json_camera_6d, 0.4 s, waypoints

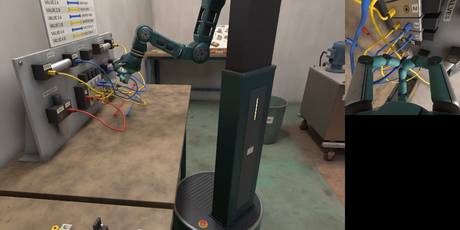R -249 -189 1125, -61 37 70, -16 -92 35, 9, tips 0 -15 136, 7 4 131, -13 8 136. Base. Camera 1290, -2 -91 -42
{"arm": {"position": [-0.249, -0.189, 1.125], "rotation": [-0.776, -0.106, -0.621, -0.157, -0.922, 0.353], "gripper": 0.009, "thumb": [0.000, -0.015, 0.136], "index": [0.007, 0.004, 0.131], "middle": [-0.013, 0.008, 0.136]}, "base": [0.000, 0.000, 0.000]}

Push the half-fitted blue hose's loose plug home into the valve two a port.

{"arm": {"position": [-0.306, -0.140, 1.104], "rotation": [-0.666, 0.036, -0.745, -0.238, -0.957, 0.167], "gripper": 0.000, "thumb": [0.000, -0.007, 0.130], "index": [0.007, 0.004, 0.132], "middle": [-0.004, -0.002, 0.128]}, "base": [0.000, 0.000, 0.000]}
